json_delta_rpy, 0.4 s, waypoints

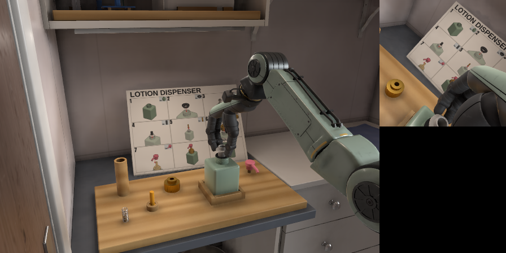R 691 -146 167, -1 4 -100, 98 -20 -1, 29, tips 20 30 149, 31 79 150, 8 77 150, -13 49 74. Base. Camera 180 410 497, 72 -61 -34, -65 -76 -1

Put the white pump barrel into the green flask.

{"arm": {"position": {"x": -0.2, "y": 0.5, "z": -14.1}, "rotation": {"roll": 0.0, "pitch": -0.1, "yaw": 0.0}, "grip": 0.12, "thumb": {"thumb_x": 0.2, "thumb_y": 2.8, "thumb_z": -0.4}, "index": {"index_x": -0.3, "index_y": -0.3, "index_z": -0.7}, "middle": {"middle_x": -0.5, "middle_y": -1.2, "middle_z": -0.4}, "ring": {"ring_x": 0.0, "ring_y": 0.0, "ring_z": 0.4}}, "base": {"forward": -0.2, "left": 0.0, "turn_left": 0.0}}
